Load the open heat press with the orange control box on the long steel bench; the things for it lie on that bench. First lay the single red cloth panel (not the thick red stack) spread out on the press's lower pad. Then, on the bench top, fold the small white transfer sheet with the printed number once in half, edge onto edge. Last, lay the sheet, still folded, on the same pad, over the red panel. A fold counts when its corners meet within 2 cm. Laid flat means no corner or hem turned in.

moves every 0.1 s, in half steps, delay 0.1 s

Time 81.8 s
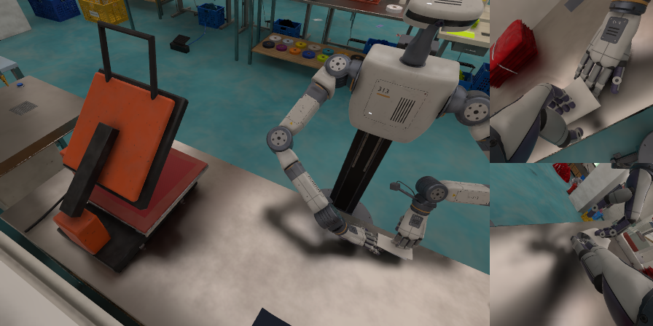C547 R607748370514597483599484494030t555604575i527643597m504653602r483645597l460623585e535674439 L644728372507599515545483588040t515481624i521426625m504426626r488425621l472423609e735676382

hold
L500506500503500497500
L499514498505502496500
L497520499509502495500e491502493
L497522499509500495500e490502491
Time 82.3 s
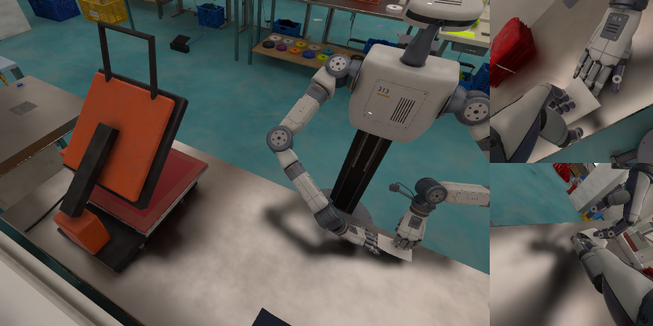C547 R607748370514597483599484494030t555604575i527643597m504653602r483645597l460623585e535674439 L644730371509598517545480587040t515481624i521426625m504426626r488425621l472423609e735676382

L499522498509500495500e489504493
Rm501496505 L499518498507500495500
L499510498
L499504498502500499500
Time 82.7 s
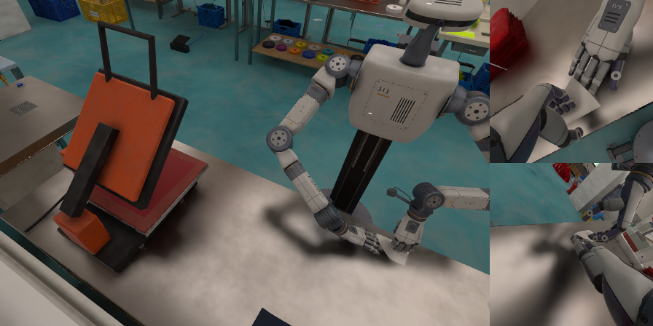C547 R607748370514597483599484494030t555604575i527644597m504654602r483645597l460623585e535674439 L644734371512597523544474586040t515481624i521426625m504426626r488425621l472423609e733677380

hold
Li500499500
hold
L504498505496500501500
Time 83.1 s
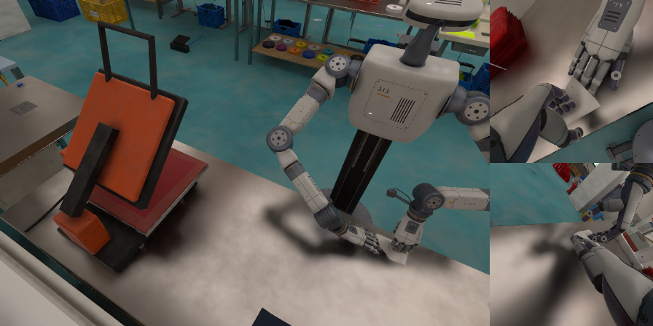C547 R607748370514597483599484494030t555604575i527644597m504654602r483645597l460623585e535674439 L644734371512596523544474586040t515481624i521426625m504426626r488425621l472423609e732677380

L507492514489500506500
R499506503 L514486525482500509500
Rm501495505 L519480534475500514500
L520476537471500515500
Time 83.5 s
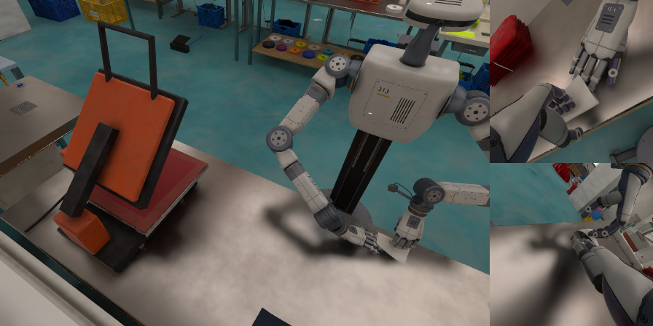C547 R607748370514597483599484494030t555604575i526644597m504654602r483645597l460623585e535674440 L645732374508599515545483588040t515481624i521425625m504426626r488425621l472423609e735676382

L518474536468500518500
L513474529470500516500
L510478522475500514500
L507486512484500508500
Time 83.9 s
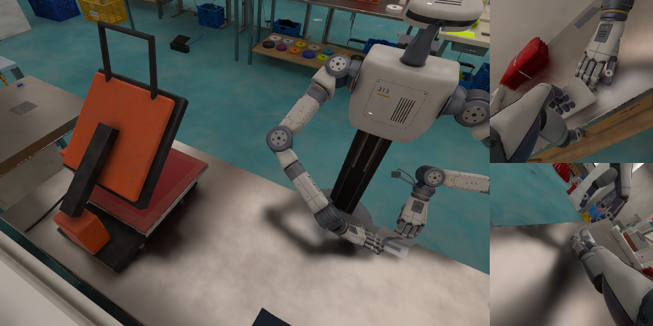C547 R607748370514597483599484494030t555604575i526643597m504653602r483645597l460623585e535674440 L648727380497600494546507589040t515481624i521425625m504426626r488425621l472423609e743674389

Ri501499501
hold
hold
hold
L496498495502500499500
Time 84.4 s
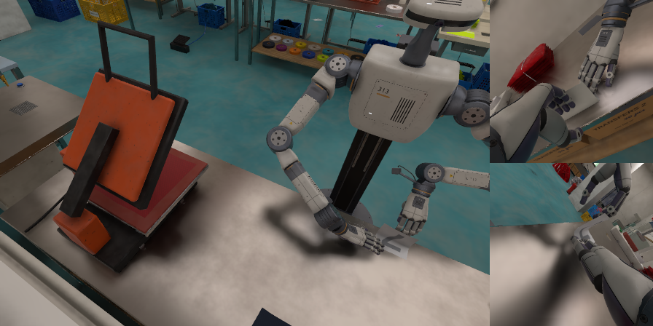C547 R607748370514597483599484494030t555604575i527643597m504653602r483645597l460623585e535674440 L649725381495599489546512588040t515481624i521425625m504426626r488425621l472423609e745674391

L493494488504500499500
L489490481506500498500
L487488477509500497500
L486486475511500494500
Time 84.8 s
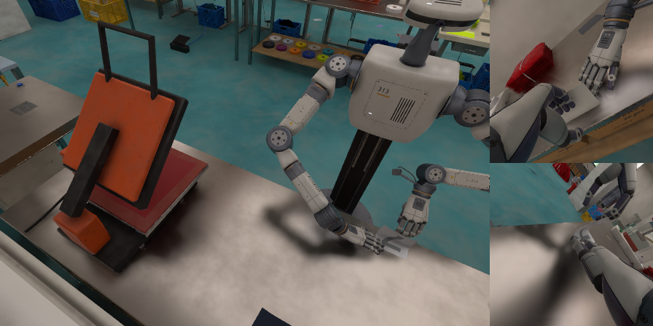C547 R607748370514597483599484494030t555604575i527643597m504653602r483645597l460623585e535674440 L647724379496600492546509588040t515481624i521425625m504426626r488425621l472423609e744674390

L488486474511500494500
L488490474512500493500
L486494473516500492500
L486502473518500491500
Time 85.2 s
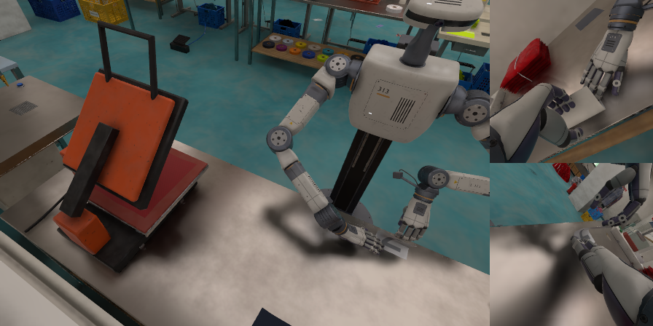C547 R607748370514597483599485494030t555604575i527643597m504653602r483645597l460623585e535674440 L645722374500600500546500589040t515481624i521425625m504426626r488425621l472423609e740674385

L486510475518500491500
L489518476518500491500
L491522482516500492500
L495524491514500493500e484504487
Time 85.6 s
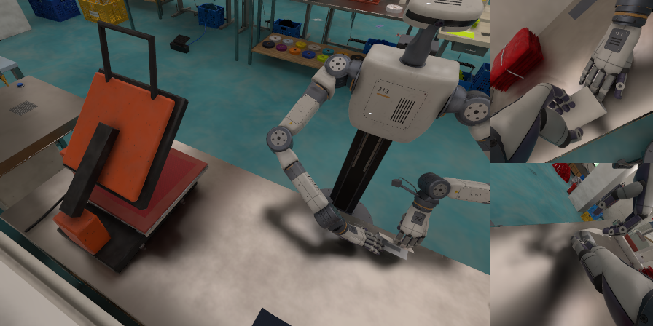C547 R607748370514597483599484494030t555604575i527643597m504653602r483645597l460623585e535674440 L643724370506599511546487588040t515481624i521425625m504426626r488425621l472423609e735675381

L500526500512500493500e488502492
Rm502495505 L505522509511500494500
L508518516509500497500
L509512518506500498500
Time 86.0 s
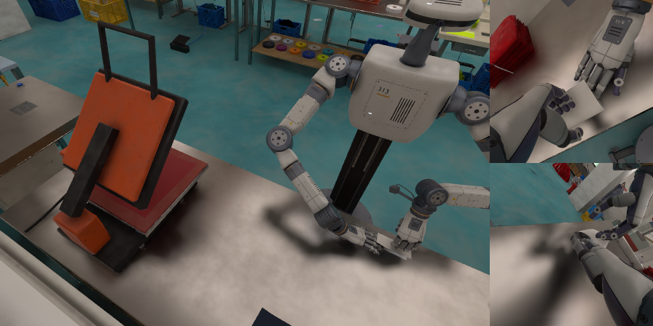C547 R607748370514597483599484494030t555604575i527643597m504653602r483645597l460623585e535674439 L643729371511597521545477586040t515481624i521425625m504426626r488425621l472423609e733676379

L507508514504500499500
L505504509
hold
hold
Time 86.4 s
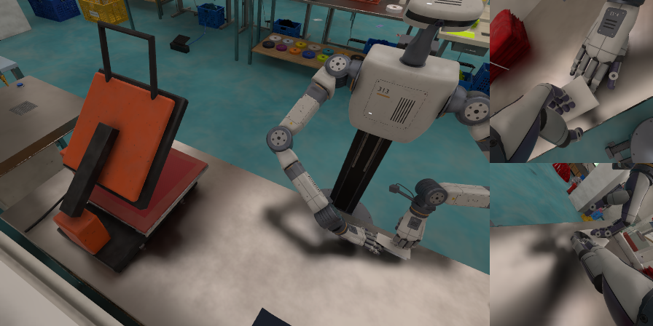C547 R607748370514597483599485494030t555604575i527643597m505653602r483645597l460623585e535674439 L644730373511597523544474586040t515481624i521425625m504426626r488425621l472423609e734676380

hold
L496502489501500497500t500495500i500504500m500505500r500505500l500504500
L492502478503500497500
L487502464507498495500t500495500i500505500m500505500r500505500l500504500
L486502456509498495500t500499500i500502500m500501500r500504500l500505500
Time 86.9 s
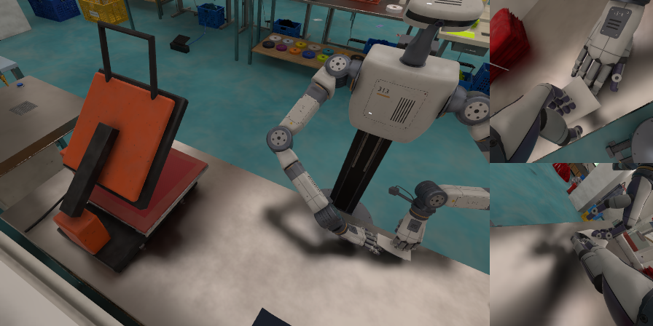C547 R607748370514597483599485494030t555604575i527643597m505653602r483645597l460623585e535674439 L644730371513596525544472585032t515477624i521429625m504430626r488430621l472427609e733676379

Rm501495506 L483504453509500495500t501493498i500503499m500502499r500505500l500506500
Ri500498501 L483508453509500497500t500498500i500502500m500501500r500501500l500502500
L483510453509500497500t501494499i500503500m500503500r500503500l500503500
L483510453507500497500t501488497i500507499m500504499
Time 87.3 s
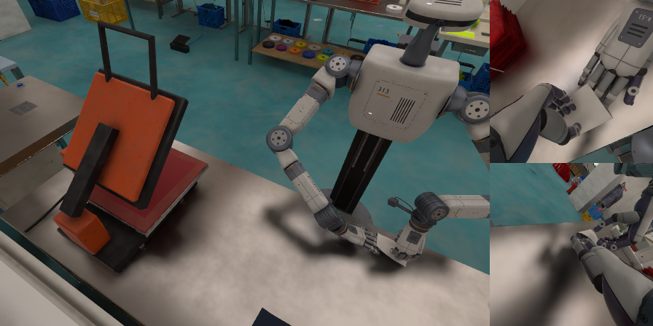C547 R607748370514597483599484494030t555604575i527643597m504653602r483645597l460623585e535674440 L641731363516594530543466584025t515472623i521432625m504432625r488434621l472432609e727677376

Ri500499502 L483512461t500499500i500501500m500501500r500504500l500504500
L487514471t499506502i500498501m500498501r500497500l500497500
L492512479
Rm501495505 L495510487m500499500
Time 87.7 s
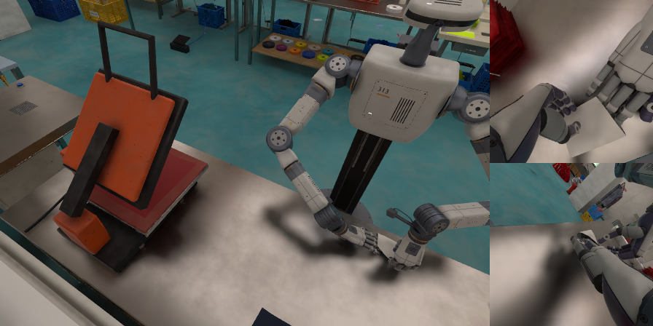C547 R607748370514597483599484494029t555604575i527643597m504653602r483645597l460623585e535674440 L637734355517593533542462583023t515471624i521434625m504433626r488435621l472433609e723678374

Ri500499501 L497506493
hold
hold
hold
L502502506494500502500
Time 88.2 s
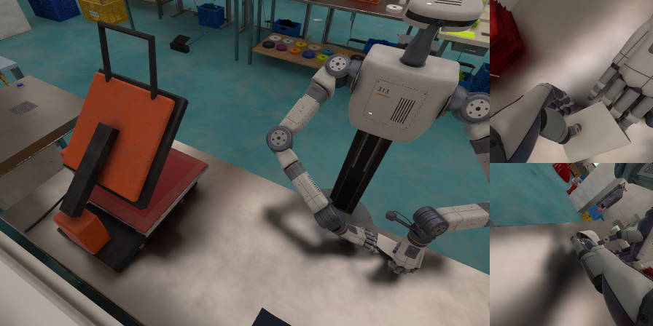C547 R607748370514597483599484494029t555604575i527643597m504653602r483645597l460623585e535674440 L637735353517593533542463583026t515474625i521433626m504433625r488432621l472430609e721679373

L506502511491500503500
Rm502496505 L508504516489500504500
L509502518491500505500
L510502522495500504500
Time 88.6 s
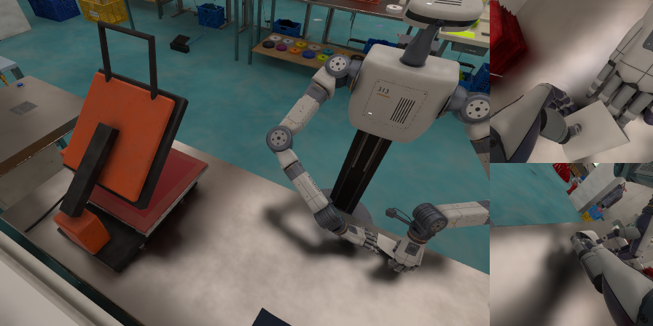C547 R607748370514597483599484494029t555604575i527643597m504653602r483645597l460623585e535674440 L638735355515595528543468584026t515474625i521433626m504433625r488432621l472430609e724679375

Ri500500501 L511500519
L511500519
L509500518
Ri499500500m502495505 L508500516
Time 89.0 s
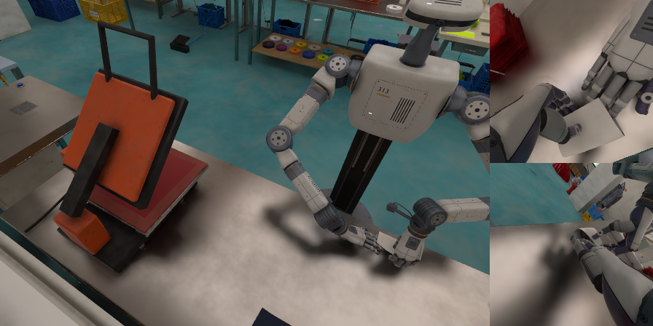C547 R607748370514597483599484494030t555604575i527644597m504654602r483645597l460623585e535674440 L640735359513596526543471585026t515474625i521433626m504433625r488432621l472430609e727678377

Ri500501499 L507502512
L505500507
hold
Ri500500499 L500500500
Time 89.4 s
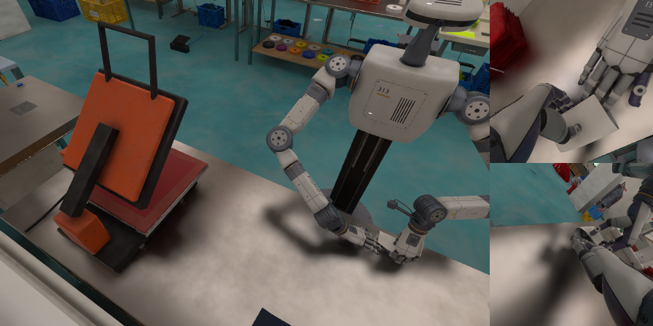C547 R607748370514597483599484494030t555604575i527645596m504654602r483645597l460623585e535674440 L641735362513596526543471585026t515474625i521433626m504433625r488432621l472430609e729678378

hold
hold
Ri500500499 L501500502498502501500
Rm502495506 L504502505494506502500
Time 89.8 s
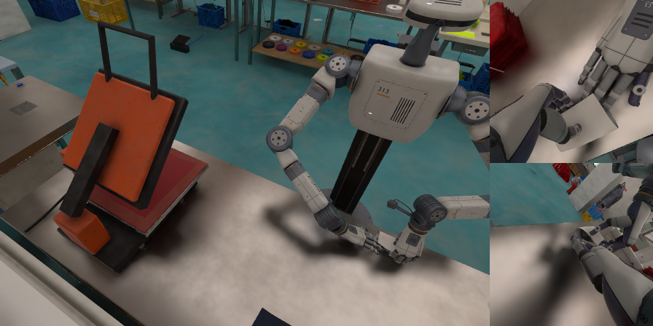C547 R607748370514597483599484494030t555604575i527644597m504654602r483645597l460623585e535674440 L641735362514596526543471585026t515474625i521433626m504433625r488432621l472430609e729678378

L508502510491508503500
L509502512489510506500
Ri500501498 L507502512486506509500
Ri500501498 L505504507483504511500
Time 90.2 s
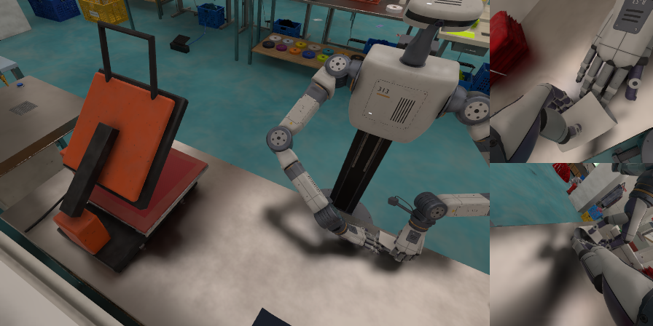C547 R607748370514597483599484494030t555604575i527643598m504653602r483645597l460623585e535674440 L642735363512597520548476584026t515474625i521433626m504433625r488432621l472430609e732677379

Rm501495505 L502504506479500512500e523494517
Ri500501497 L504504505479500512500
Ri500501496m501495504 L504504505479500512500
Ri500502495 L501506504479500512500
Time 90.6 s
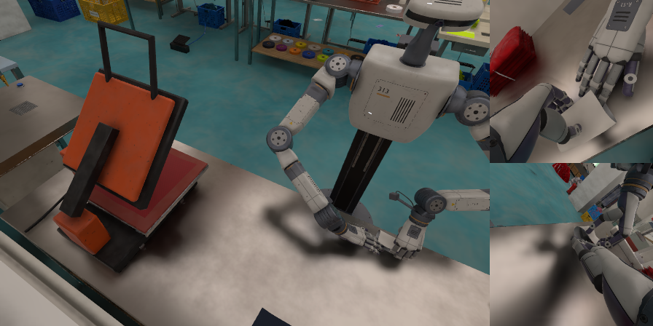C547 R607748370515597483599484494029t555604575i527643598m504653602r483645597l460623585e535674440 L643736364506599509550489586026t515474625i521433626m504433625r488432621l472430609e736676383

Ri500502495 L501506504483500511500
Ri500499501m502495505 L501504504486500509500
Ri500498504m502495506
hold
